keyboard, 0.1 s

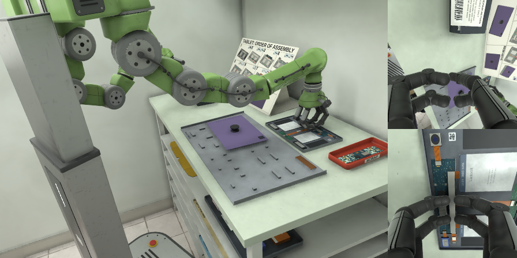R 382 530 966, 2 100 1, -95 3 -31, 4, tips 19 -10 131, 18 10 131, -18 10 131, -18 -10 131. L -113 362 1244, 49 87 -1, 86 -48 19, 0, tips 0 0 147, 18 -11 108, -18 -11 108, -18 11 109. Base. Camera 540, -6 45 89, 99 12 0

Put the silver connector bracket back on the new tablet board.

R> f1 x4
